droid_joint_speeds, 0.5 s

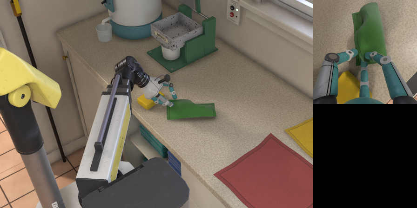R joints 42 27 27 -40 -86 -143, 329 -457 938, -37 -53 -77, -31 85 -43, 15, tips 0 -28 147, 8 4 146, -8 3 146. Torso joints 647. Camera -737 270 2114, 63 -39 -67, -57 -82 -6

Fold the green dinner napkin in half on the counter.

[-0.03, 0.008, 0.008, -0.15, -0.09, 0.30, 0.92, 0.000, 0.000, 0.000, 0.000, 0.000, 0.000, 0.000, 0.000, 0.000, 0.000]
